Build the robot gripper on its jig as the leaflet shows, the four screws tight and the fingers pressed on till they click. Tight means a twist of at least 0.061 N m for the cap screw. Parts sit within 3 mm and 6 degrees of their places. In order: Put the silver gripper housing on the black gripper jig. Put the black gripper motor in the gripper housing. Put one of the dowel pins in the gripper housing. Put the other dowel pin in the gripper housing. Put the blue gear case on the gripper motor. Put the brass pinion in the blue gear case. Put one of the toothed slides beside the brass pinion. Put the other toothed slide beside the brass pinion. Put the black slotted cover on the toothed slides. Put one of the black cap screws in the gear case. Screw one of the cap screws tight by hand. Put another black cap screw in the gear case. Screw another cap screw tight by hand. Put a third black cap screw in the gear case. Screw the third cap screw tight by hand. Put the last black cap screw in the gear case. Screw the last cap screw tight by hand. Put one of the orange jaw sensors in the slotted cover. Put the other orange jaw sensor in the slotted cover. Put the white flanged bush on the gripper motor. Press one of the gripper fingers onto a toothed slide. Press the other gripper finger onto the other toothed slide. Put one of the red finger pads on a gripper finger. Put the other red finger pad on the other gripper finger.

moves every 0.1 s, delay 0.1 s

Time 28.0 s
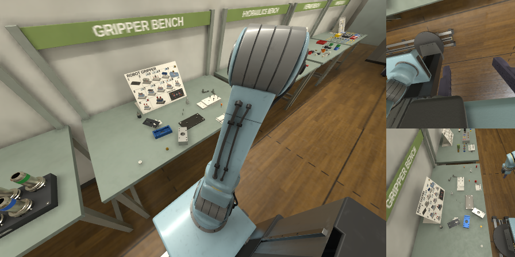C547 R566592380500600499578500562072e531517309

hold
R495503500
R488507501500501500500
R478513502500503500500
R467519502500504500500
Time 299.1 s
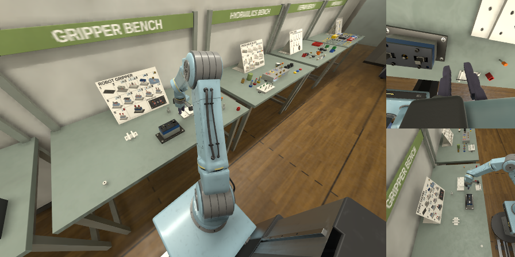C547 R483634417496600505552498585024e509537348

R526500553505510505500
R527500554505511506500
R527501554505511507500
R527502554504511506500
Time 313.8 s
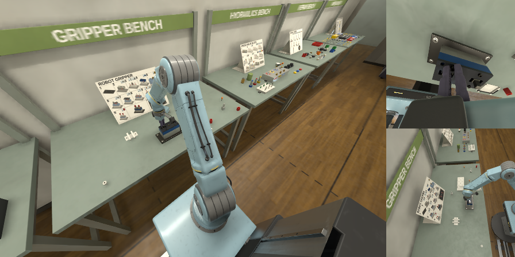C547 R454643395501600499541500591007e492538345

R498500501500560500500
R499500502500559500500
R499500502500558500500
R499500502500558500500
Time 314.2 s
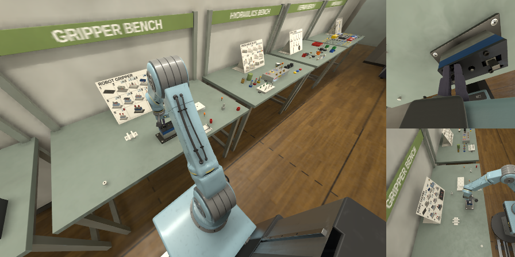C547 R453643396501600499597500525006e484538341

R500500502500554500500
R500500501500533500500
R500500501500512500500
hold
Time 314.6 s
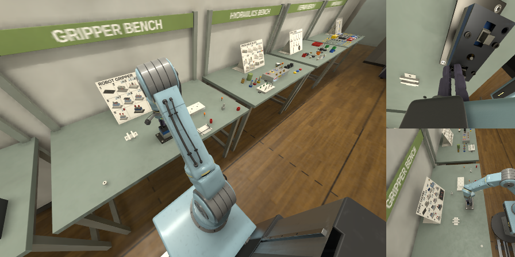C547 R453643396501600500593499463006e478539338

hold
R499500499500475500514
R498500498500450500505
R498500498500441500500
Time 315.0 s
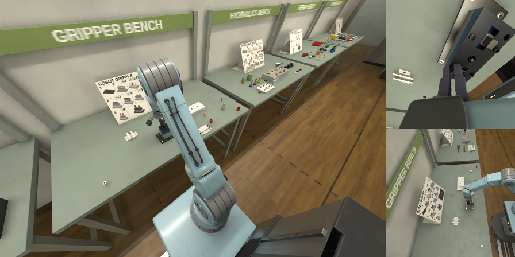C547 R453643396501600499599499486009e479539338

R500500498500441500500
R502500498500441500500
R502500498500441500500
R502500499500441500500e521501511
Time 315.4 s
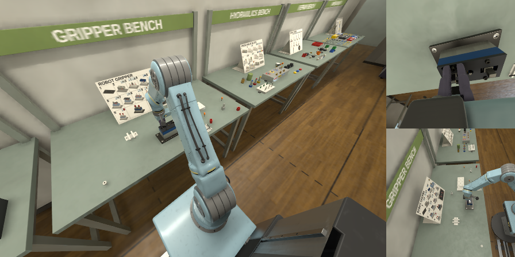C547 R453643395501600499573500568012e486538342

R502500500500449500488
R501500501500491500500
R499500501500535500500
R499500501501555500500
